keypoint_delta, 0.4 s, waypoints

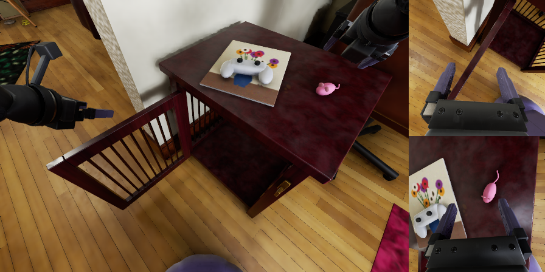R 298 184 342, 26 77 59, 78 18 -59, 68. L -259 284 278, 23 73 64, 94 0 -34, 68. Camera 907, 0 82 58, 100 0 0

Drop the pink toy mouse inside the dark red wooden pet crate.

R484555533598501463539469472 L500500500504501499496501502
